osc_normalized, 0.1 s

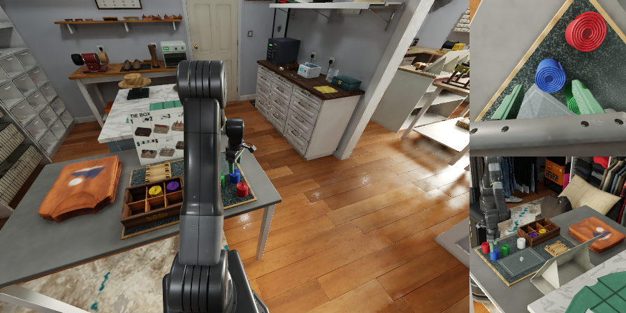R 531 -250 109, 0 1 -100, -70 71 1, 73. Base. Camera -88 -29 728, 72 -25 -65, -33 -94 0

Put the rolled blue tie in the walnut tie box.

[0.001, 0.001, -0.006, 0.000, 0.000, 0.000, -0.32, 0.000, 0.000, 0.000]
